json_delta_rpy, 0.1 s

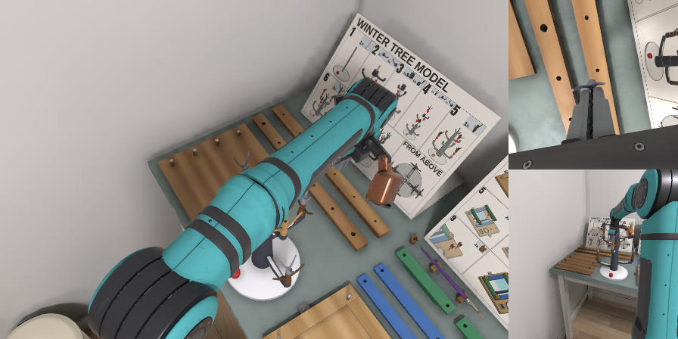R 632 -432 84, 12 7 -99, 51 -86 1, 3. Base. Camera 16 -215 925, 58 -1 -81, -2 -100 0

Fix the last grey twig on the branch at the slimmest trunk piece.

{"arm": {"position": {"x": -19.0, "y": 8.1, "z": 19.8}, "rotation": {"roll": -0.2, "pitch": 0.0, "yaw": -0.2}, "grip": 0.00}}
